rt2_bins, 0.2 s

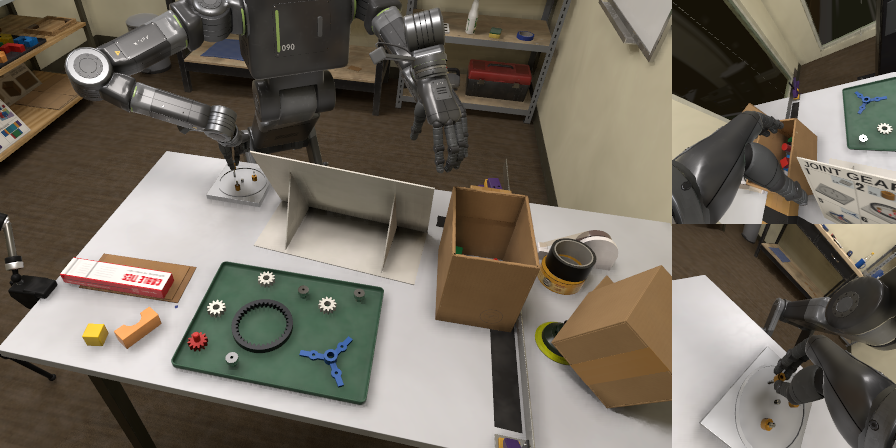R 129 -241 67, -1 0 -100, -92 38 1, 6, tips 14 36 124, 24 57 126, 5 57 125, -10 43 56, -22 42 51. L 621 83 351, 0 0 -100, -100 0 0, 96, tips 15 12 123, 21 -106 124, 4 -106 125, -13 -107 122, -28 -104 102. Base. Camera 1291 -379 871, -69 28 -67, 36 93 2

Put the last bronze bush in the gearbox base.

0 128 128 127 128 128 128 255 128 128 128 128 128 128 128 128 128 128 128 128 128 128 128 128 128 128 128 128 128 0 128 128 128 128 128 128 128 128 128 128 128 128 128 128 128 128 128 128
